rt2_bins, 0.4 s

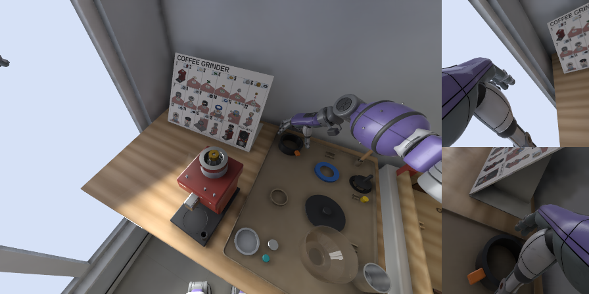R 546 -279 62, 0 0 -100, 66 75 0, 96, tips 15 -12 123, 24 106 124, 7 106 126, -10 40 66. L 356 449 416, 9 0 -100, -100 0 -9, 96, tips 15 12 123, 21 -106 124, 4 -106 125, -13 -107 122. Base. Head 1 51. Camera 76 2 580, 63 1 -78, 2 -100 0

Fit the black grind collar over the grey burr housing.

0 129 128 107 128 128 123 0 128 131 128 128 123 128 128 126 127 128 128 128 128 128 128 128 128 128 0 128 128 128 128 128 128 128 128 128 128 128 128 128 128 128 128 128
